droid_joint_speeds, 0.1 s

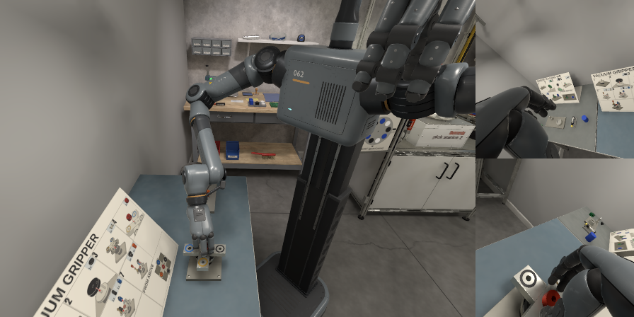R joints 40 54 -81 106 45 -28 11, 479 -72 94, 0 0 -100, 47 88 0, 32, tips 17 22 124, 26 71 125, 6 71 125, -13 41 67. L joints 62 101 -17 111 -80 93 -146, 435 256 659, 0 0 -100, -100 0 0, 96, tips 17 13 122, 29 -106 123, 6 -107 125, -18 -107 121. Torso joints 891. Base. Camera 743 333 700, -59 -62 -51, -74 67 4

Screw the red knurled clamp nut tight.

[0.60, -0.03, -0.31, -0.18, 2.07, 0.02, -2.33, 0.66, 0.000, 0.000, 0.000, 0.000, 0.000, 0.000, 0.000, 0.000, 0.000, 0.000, 0.000, 0.000, 0.06, -0.04, -0.01, -0.01, -0.02, 0.05, 0.02, 0.00, 0.000, 0.000, 0.000, 0.000, 0.000, 0.000, 0.000, 0.000, 0.000, 0.000, 0.000, 0.000, -0.007, 0.000, 0.000, 0.00]
